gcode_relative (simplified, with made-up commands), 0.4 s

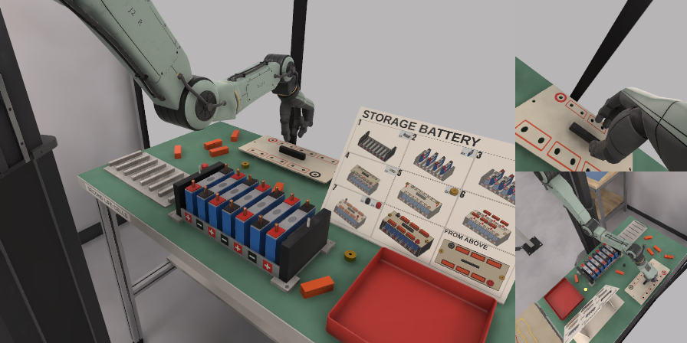R 351 636 964, -1 -1 -100, 49 87 -1, 37, tips 20 29 149, 31 85 150, 8 86 150, -14 49 80. Base. Camera 418 -408 1414, -15 86 -49, 98 18 2

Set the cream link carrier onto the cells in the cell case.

G91 G1 X3.7 Y9.8 Z-28.9 A-0.1 B0.3 C-0.4 S28.3
M100 (thumb) 0.1 2.9 0.0
M100 (index) 0.0 -0.8 0.0
M100 (middle) 1.0 -0.6 0.0
M100 (ring) -0.2 0.0 -1.1
